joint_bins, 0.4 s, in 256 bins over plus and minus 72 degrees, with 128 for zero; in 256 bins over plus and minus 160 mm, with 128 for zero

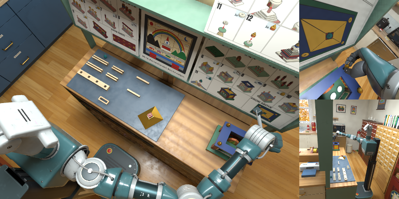R joints 76 73 -62 63 56 -71 50, 568 -646 178, 10 5 -99, 52 -85 0, 10, tips 16 35 125, 24 59 126, 6 60 125, -10 43 56, -22 42 51. Torso joints 693. Base. Camera 183 -367 1027, 30 26 -92, 57 -82 -5

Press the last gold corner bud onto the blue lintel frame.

127 128 128 127 128 129 128 0 128 128 128 128 128 128 128 128 128 128 128 128 128 128 128 128 128 128 128
